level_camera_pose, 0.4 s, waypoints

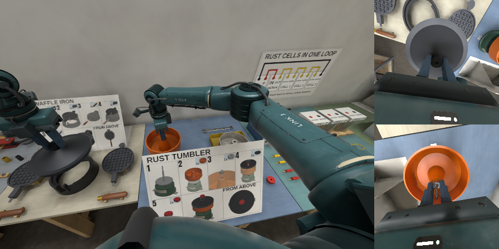R -111 441 428, 1 100 1, -26 0 96, 16. L -422 330 281, 0 100 1, 96 0 27, 27. Base. Head -16 41. Camera 619, 0 66 76, 100 0 0
R472610357501600501474500596016 L394582320500600501596500527027 B500500500 E500500

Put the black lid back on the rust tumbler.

R472610357500600501557499582000 L394582320500600501596500527001
